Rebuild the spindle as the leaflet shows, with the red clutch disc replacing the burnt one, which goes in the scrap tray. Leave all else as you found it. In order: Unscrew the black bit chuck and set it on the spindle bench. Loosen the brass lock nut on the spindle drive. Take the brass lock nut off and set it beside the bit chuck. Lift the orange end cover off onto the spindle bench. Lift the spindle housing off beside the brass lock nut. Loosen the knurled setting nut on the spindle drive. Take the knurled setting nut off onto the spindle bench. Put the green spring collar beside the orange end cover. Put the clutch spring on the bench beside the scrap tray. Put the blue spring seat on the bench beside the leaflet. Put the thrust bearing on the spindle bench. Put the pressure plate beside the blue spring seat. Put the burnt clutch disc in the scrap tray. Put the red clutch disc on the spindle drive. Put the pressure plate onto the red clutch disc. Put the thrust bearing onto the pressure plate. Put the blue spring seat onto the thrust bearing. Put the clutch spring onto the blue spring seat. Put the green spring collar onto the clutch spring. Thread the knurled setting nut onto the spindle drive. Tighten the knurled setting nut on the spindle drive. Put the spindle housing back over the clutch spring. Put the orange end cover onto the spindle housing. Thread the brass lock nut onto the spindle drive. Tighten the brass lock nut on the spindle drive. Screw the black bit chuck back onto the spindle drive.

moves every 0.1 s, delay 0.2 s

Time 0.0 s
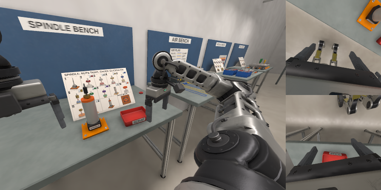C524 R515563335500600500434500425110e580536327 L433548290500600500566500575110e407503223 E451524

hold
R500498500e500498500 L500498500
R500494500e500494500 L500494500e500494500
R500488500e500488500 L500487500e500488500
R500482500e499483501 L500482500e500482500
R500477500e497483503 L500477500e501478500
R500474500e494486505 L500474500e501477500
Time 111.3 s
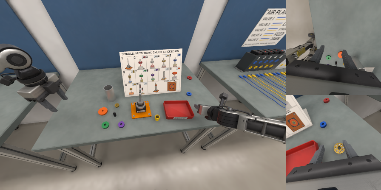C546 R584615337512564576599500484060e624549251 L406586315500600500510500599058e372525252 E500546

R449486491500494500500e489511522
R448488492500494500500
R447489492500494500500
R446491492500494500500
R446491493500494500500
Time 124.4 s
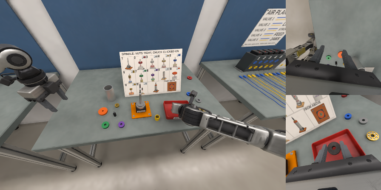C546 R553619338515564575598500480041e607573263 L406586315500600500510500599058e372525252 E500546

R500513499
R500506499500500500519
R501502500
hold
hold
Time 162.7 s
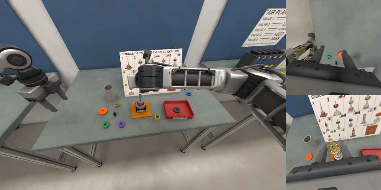C546 R495573340485565575598500520041e575544301 L406586315500600500510500599058e372525252 E500546

R501525501
R500520501
R500513500
R500506499
hold
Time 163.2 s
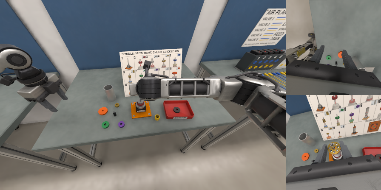C546 R495584340485565575598500520041e575550300 L406586315500600500510500599058e372525252 E500546

R500500500
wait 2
R499501500
R499503500
R499504500501500500500
R500504500
R500505499
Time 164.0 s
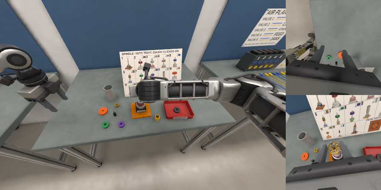C546 R495585340485564575598500520041e575551300 L406586315500600500510500599058e372525252 E500546

R501505499
R500505500
R500505500
R499505500
R500504500
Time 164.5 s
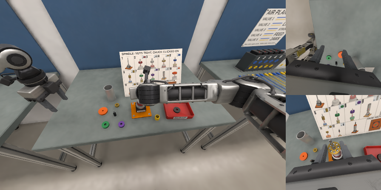C546 R495588340485564575598500520041e575552299 L406586315500600500510500599058e372525252 E500546

R500504500
R500504500
R500503500
hold
hold
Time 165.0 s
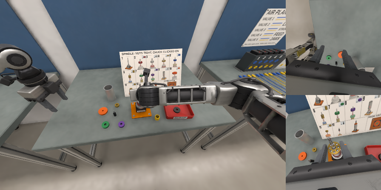C546 R494590340485564575598500520041e575553299 L406586315500600500510500599058e372525252 E500546

hold
R500514499
R500528499
R500531499
R500525499
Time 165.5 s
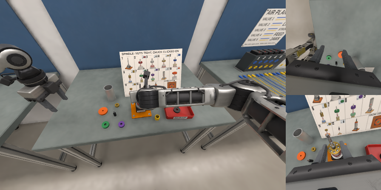C546 R494596340485564575598500520041e575556298 L406586315500600500510500599058e372525252 E500546

R500516499
R500508499500500500519
hold
hold
hold
